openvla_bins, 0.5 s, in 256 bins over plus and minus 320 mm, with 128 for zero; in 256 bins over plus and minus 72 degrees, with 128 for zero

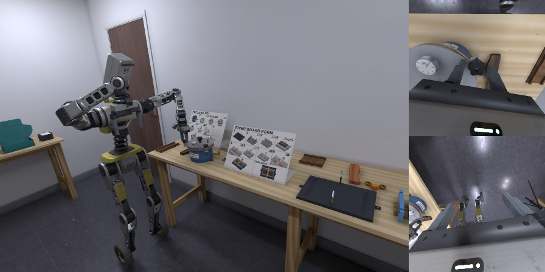R -350 -35 990, 8 94 33, -64 30 -71, 110. L -150 34 1627, 8 94 33, -60 -21 77, 50. Base. Camera 699, -9 -94 -33

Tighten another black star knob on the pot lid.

128 128 128 128 128 128 255 128 128 128 122 60 104 116 128 128 128
